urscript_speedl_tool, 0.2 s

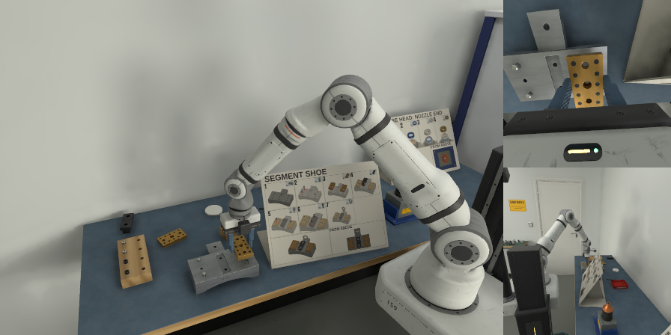R -37 715 819, -1 100 1, 93 0 37, 50. Base. Camera 806, 0 47 88, 100 0 0

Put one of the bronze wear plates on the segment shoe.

speedl(in_tool([-0.007, 0.018, 0.016, 0.00, 0.00, 0.00]), a=5)
rq_move(163)
set_base([0.000, 0.000, 0.00])
